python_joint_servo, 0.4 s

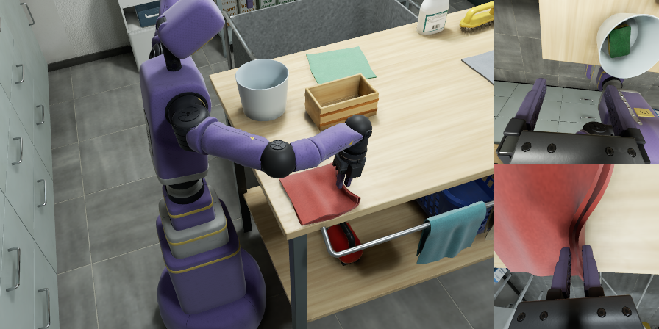R joints 102 58 -101 77 97 -92 -72, 390 -308 39, -15 0 -99, 99 0 -15, 13. L joints 160 47 -124 77 125 -115 25, 330 261 310, 0 0 -100, 0 -100 0, 68. Torso joints 307. Camera -39 -1077 979, 16 69 -70, 95 -31 -9
right.servo_j([1.780, 1.017, -1.765, 1.348, 1.691, -1.614, -1.254])
right.gripper.move(0.013)
left.servo_j([2.798, 0.823, -2.168, 1.339, 2.190, -2.011, 0.434])
left.gripper.move(0.068)
torso.move(0.307)

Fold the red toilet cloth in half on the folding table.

right.servo_j([1.773, 0.991, -1.763, 1.304, 1.693, -1.614, -1.273])
right.gripper.move(0.000)
